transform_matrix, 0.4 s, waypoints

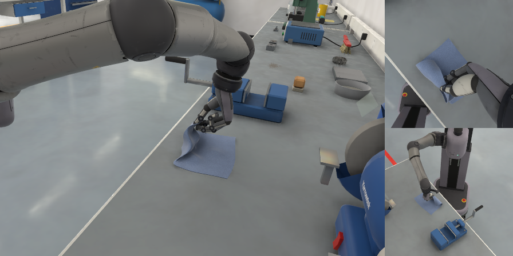R 513 -115 863, -59 43 -69, 55 -41 -73, 0, tips 12 32 105, 21 41 105, 4 41 106, -8 36 47. Camera 161 -702 1197, 44 78 -45, 89 -45 8
matrix: 0.592 0.552 -0.587 0.513 0.806 -0.406 0.431 -0.115 -0.001 -0.728 -0.686 0.863; gripper: 0.000; thumb: 0.012 0.032 0.105; index: 0.021 0.041 0.105; middle: 0.004 0.041 0.106; ring: -0.008 0.036 0.047

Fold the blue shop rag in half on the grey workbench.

matrix: 0.548 0.605 -0.577 0.531 0.836 -0.400 0.375 -0.130 -0.004 -0.689 -0.725 0.859; thumb: 0.014 0.045 0.100; index: 0.019 0.036 0.103; middle: 0.004 0.034 0.102
